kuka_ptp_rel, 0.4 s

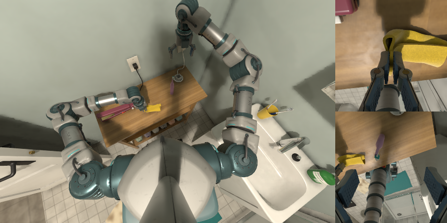R joints 98 27 -73 78 -88 111 -128, 553 -152 1155, 0 0 -100, 0 -100 0, 96. L joints 77 38 -95 116 -107 78 -87, 401 104 872, 2 -8 -100, 24 -97 8, 5. Torso joints 389. Base. Head -8 69. Camera 58 -8 1666, 35 -5 -93, -14 -99 0

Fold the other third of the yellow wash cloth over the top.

R: PTP_REL {A1 -0.01, A2 0.02, A3 0.00, A4 -0.04, A5 -0.01, A6 -0.02, A7 -0.07}
L: PTP_REL {A1 -2.06, A2 3.52, A3 -1.12, A4 1.24, A5 -2.74, A6 -2.75, A7 -1.61}
L: GRIP(29.9)
